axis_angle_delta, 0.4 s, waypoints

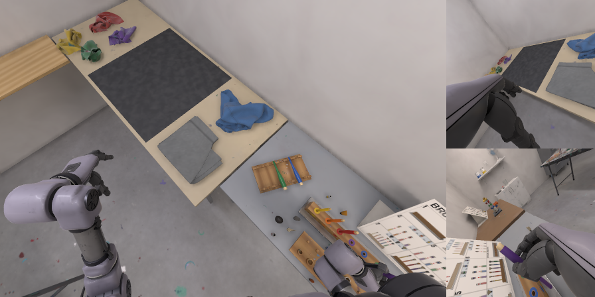R -73 -511 954, -4 -92 -40, -94 17 -29, 11, tips 15 35 124, 22 62 125, 5 60 125, -11 38 58, -28 40 51. L 440 311 1122, 0 0 -100, -100 0 0, 96, tips 15 12 123, 26 -105 124, 5 -106 125, -16 -106 122, -40 -102 103. Base. Head -14 68. Camera 216 -13 1685, 37 -9 -93, -23 -97 0

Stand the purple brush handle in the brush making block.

right position: 2.8 -0.7 0.7; rotation: -0.63 0.44 0.64 18.2; gripper: 0.0; thumb: 0.2 1.8 -0.6; index: -0.1 -0.9 -0.3; middle: 0.0 -0.8 -0.4; ring: 0.0 0.1 0.0; little: 0.0 -0.1 0.1
left position: 0.0 0.0 0.0
